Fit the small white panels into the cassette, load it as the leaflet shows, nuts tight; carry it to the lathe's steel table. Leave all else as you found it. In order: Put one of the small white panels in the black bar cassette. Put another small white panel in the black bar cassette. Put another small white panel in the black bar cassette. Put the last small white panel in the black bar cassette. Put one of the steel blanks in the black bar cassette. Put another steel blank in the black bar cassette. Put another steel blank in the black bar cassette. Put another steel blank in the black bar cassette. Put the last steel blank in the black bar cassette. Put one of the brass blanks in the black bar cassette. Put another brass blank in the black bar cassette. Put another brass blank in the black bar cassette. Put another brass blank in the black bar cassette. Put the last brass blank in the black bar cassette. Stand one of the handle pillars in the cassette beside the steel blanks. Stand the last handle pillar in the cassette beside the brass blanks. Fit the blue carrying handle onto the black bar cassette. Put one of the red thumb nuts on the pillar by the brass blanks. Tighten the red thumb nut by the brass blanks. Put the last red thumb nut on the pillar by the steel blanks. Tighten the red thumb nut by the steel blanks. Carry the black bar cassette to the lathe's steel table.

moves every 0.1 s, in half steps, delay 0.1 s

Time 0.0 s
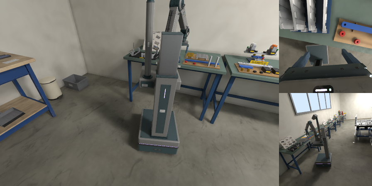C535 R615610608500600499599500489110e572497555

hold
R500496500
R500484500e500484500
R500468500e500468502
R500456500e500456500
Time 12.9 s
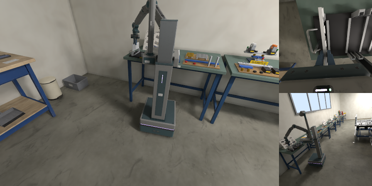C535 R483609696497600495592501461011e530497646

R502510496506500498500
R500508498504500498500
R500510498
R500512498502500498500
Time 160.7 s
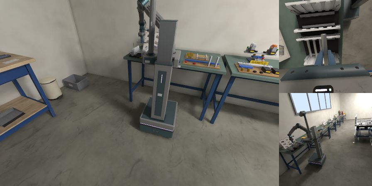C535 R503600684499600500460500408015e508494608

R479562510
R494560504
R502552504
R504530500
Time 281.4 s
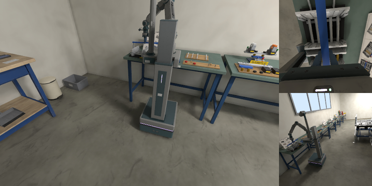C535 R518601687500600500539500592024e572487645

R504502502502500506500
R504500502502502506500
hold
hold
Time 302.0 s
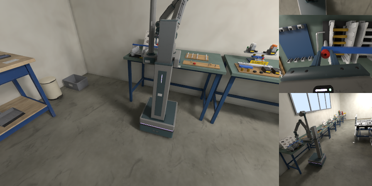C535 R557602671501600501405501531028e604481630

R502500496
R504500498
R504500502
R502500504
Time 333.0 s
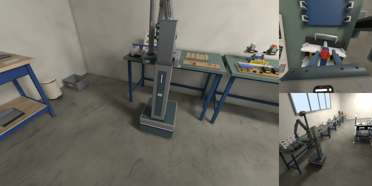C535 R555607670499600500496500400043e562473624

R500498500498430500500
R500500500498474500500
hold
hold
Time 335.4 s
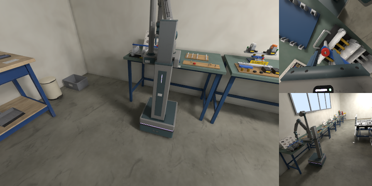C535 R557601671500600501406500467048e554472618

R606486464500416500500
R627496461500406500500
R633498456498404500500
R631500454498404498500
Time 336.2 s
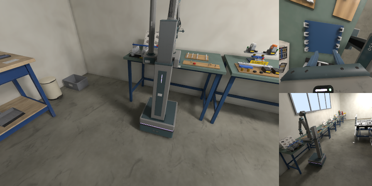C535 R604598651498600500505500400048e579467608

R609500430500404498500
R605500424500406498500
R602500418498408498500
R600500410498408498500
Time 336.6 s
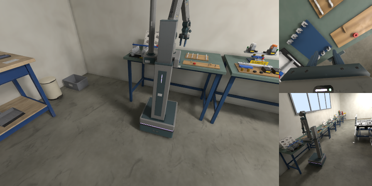C535 R627598635499600500567501426048e588467604

R597500405500408498500
R597500403500406500500
R593504403498406500500
R576520422498418498500
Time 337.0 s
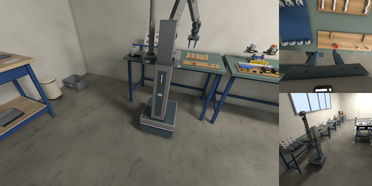C535 R648598614499600499599501484048e598468598

R556538444500434498500
R534554465500460498500
R522564478
R509570489
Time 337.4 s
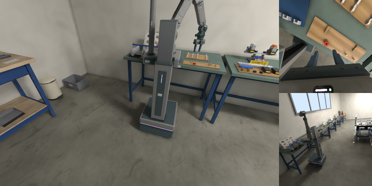C535 R659607603500600499597500524048e611472595

R502570496
R498570500
R498568500
R498562500
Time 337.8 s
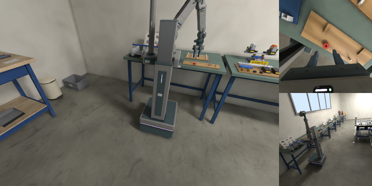C535 R660622602500600499597500524048e625480598

R498554500
R498534500
hold
hold
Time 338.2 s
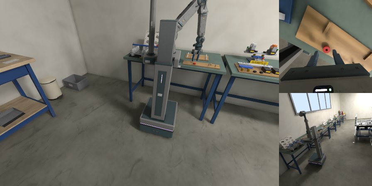C535 R660631602501600499597500524048e634487599

hold
hold
R502512500
R502526498
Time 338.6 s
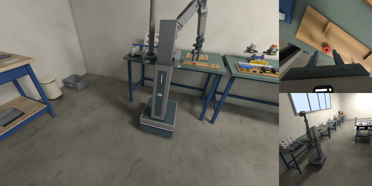C535 R659631602501600499597499524048e634487599

R502532500
R502530502
R502528502
R504526500
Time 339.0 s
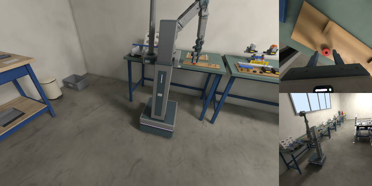C535 R660637602501600499597500524048e639492600

R504516500
hold
hold
hold
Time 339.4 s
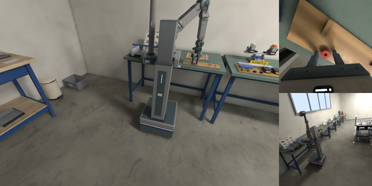C535 R660640602501600499597500524048e642495600

hold
R500500500500500500460
R500500500500500500460
R500500500500500500469
hold
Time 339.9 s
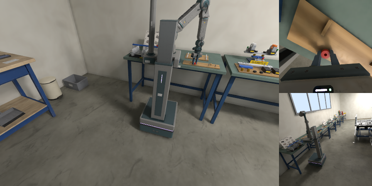C535 R660640602501600499597500524028e642495600

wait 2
R500482500
R500464500
R500454500
R498452500
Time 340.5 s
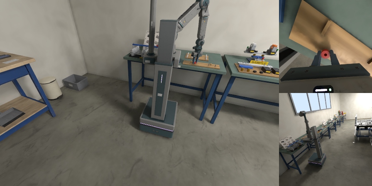C535 R661637602501600499597499524028e639492599

R500438502
R498418502
R496398498
R496388496
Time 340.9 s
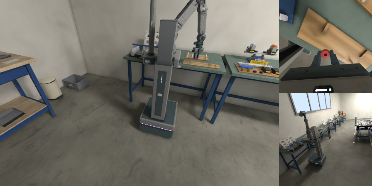C535 R660623602501600499597499524028e628482598

R496384498
R491392511500494502500
R459428543500476502500
R424470580498454502500
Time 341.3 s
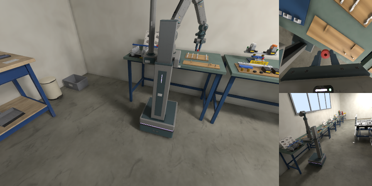C535 R659600603501600499597499525028e607470593

R405494599498444500500
R403498601500442500500
R401500600502442502500
R397504604502442502500
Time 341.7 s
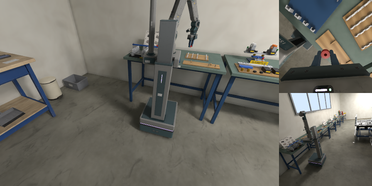C535 R642596621501600498581500558028e596466595

R395506602500442500500
R395504594500442500500
R388502586502442502500
R384500581502442502500
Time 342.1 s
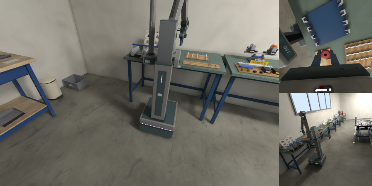C535 R621596643502600499550500587028e590466600

R381500577500440502500
R379502573500440502500
R375504567500440502500
R368502562502440502500
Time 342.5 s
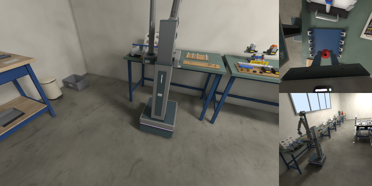C535 R596596659502600499508500600028e587467607

R368500556500440502500
R369498552500442502500
R367496550500442502500
R363494546502442502500e464520555
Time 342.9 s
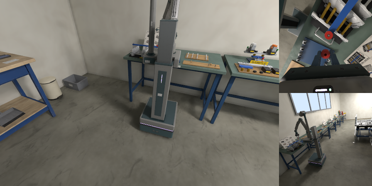C535 R569596672501600500465501594028e583470617

R363496544500440500500
R365500544500440500500
R369498546500442502500
R369494546502442502500
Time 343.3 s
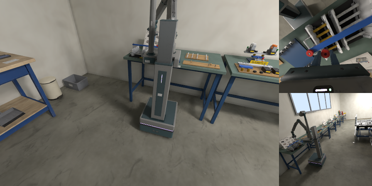C535 R540596683502600500429501570028e575476630

R367498548502442502500
R363502550500442500500
R363504548500442500500
R365504544502442502500
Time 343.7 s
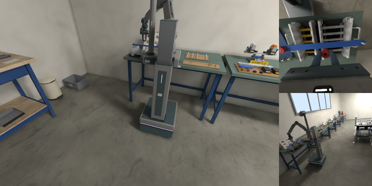C535 R511595693501600501406501534028e565487645

R371504540502444502500
R385504539500448502500
R418512530500462502500
R453520519502478500500
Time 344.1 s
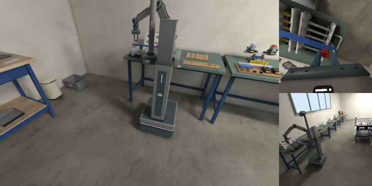C535 R483596702500600500400500494028e550503656

R482514507502490500500
hold
hold
hold
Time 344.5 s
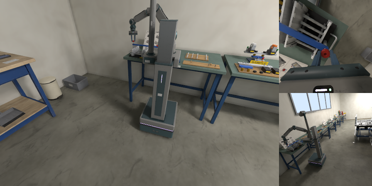C535 R477599705500600501401500483028e545508658

hold
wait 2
R500502500
R502506500
R504510500
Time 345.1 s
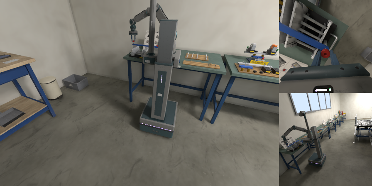C535 R477599705500600501401500483028e546508658

R504512500
R502512500
R500512500
R502512500
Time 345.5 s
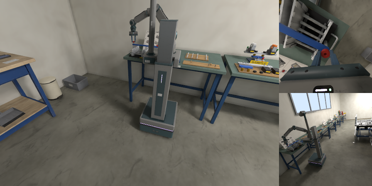C535 R477601705500600501401500483028e546509659

R502508500
hold
hold
R500506500
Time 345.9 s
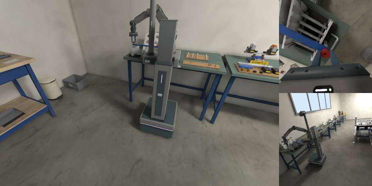C535 R477603705500600501401500483028e546510659

R500512500500508500500
R500512500500550500500
R500506498500596500500
R502506498500618500500
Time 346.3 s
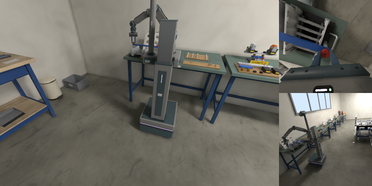C535 R478604705500600501400500507028e544510659

R502506500500624500500
R502506500500624500500
R504508500500624500500
R504508500500624500500
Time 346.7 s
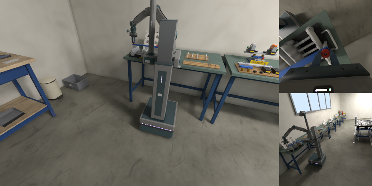C535 R479604705500600501442500582028e539506655

R502508500500624498500
R502506498500624498500
R502506498500624500500
R502506498498624500500
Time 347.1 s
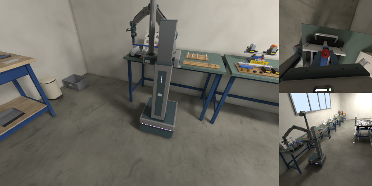C535 R479604703501600500528500596028e534504650

R502508500498624500500
R502508500498624498500
R502508500500624498500
R502508500500624500500
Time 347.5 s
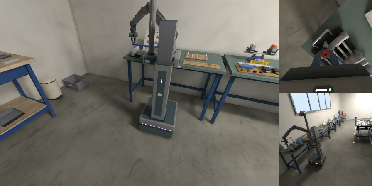C535 R478604703500600499592500538028e528503645

R500506500500626500500
R500506500500626500500
R500504500500624500500
R502504500500624500500
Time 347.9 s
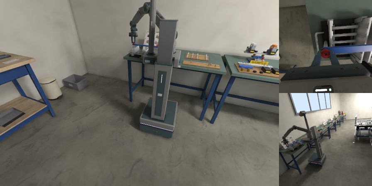C535 R477605703499600499587500451028e522503641

R502504500500624500500
R502504500500624500500
R502504500500624500500
R502504500500624500500
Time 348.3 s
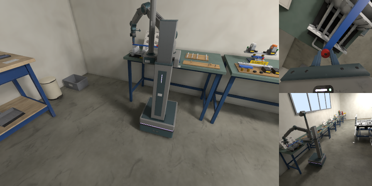C535 R476605704499600500517500401028e516504636

R502504500500616500500e468516478
R502504500500574500500
R502504500500530500500
hold
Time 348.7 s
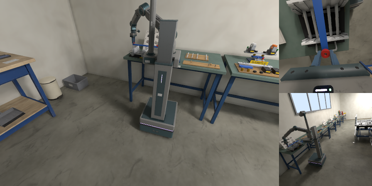C535 R476605705499600501453500412028e511506632

hold
R500500500
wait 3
R502502500500450500515
R502506500500400500500
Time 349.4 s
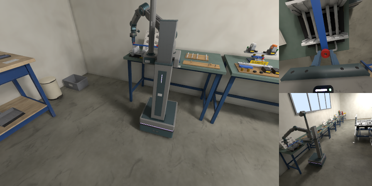C535 R476605704499600501455500411028e510506632

R502504500500380500500
R500500500500378500500
R500498500500378500500
R502500500500378500500
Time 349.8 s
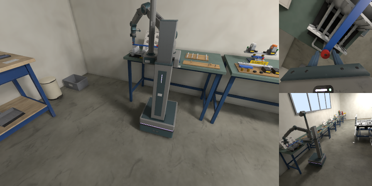C535 R476605703499600500540500408043e516504636

R502500500500378500500
R500500500500376500500
R500500500500378500500
R500498500500378500500
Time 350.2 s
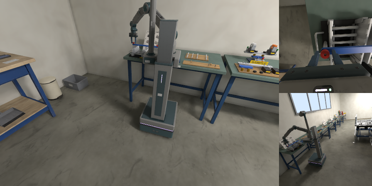C535 R477605702500600499597500474043e522503641

R502498500500378500500
R502498500500378500500
R500500498500378500500
R500502498500378500500
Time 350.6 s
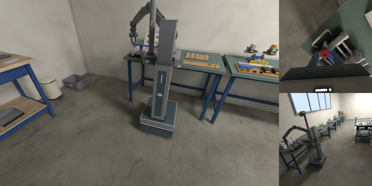C535 R479605703500600499581500559043e528503645

R500502500500378498500
R500500502500378498500
R500500502500376500500
R502500500500376500500
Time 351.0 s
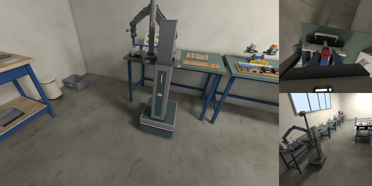C535 R479605704502600500505500600043e534505650

R502502500500378500500
R500502498500378500500
R500500500500378500500
R502498500500378500500
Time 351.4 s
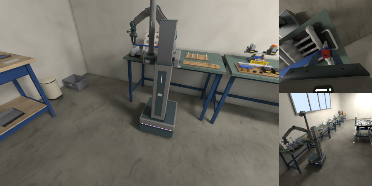C535 R479606705501600501425500566043e540507655

R502500500500378500500
R502500500498386500500
R500500500500428500500
R500500500500472500500
